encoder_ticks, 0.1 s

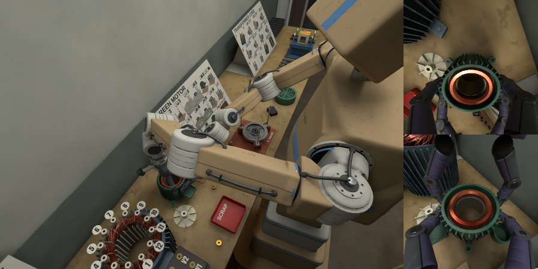R joints 55 -11 -80 57 -16 -25 149, 487 199 82, 48 68 -55, 82 -57 0, 102, tips 0 -60 147, 0 58 147. L joints 100 9 -128 58 -62 26 -72, 506 227 89, 0 0 -100, 82 -58 0, 103, tips 0 60 147, 0 -59 147. Torso joints 541. Base. Camera 146 553 862, 33 -57 -76, -91 -41 -9
2677,1927,1138,2696,1861,1769,3747,102,0,-60,147,0,58,147,3182,2149,588,2706,1344,2343,1223,103,0,60,147,0,-59,147,541,0,0,2048

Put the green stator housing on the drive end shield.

2688,1928,1152,2715,1840,1750,3757,88,0,-19,143,0,-1,136,3200,2157,595,2718,1334,2355,1221,88,0,20,144,0,1,135,542,0,0,2048
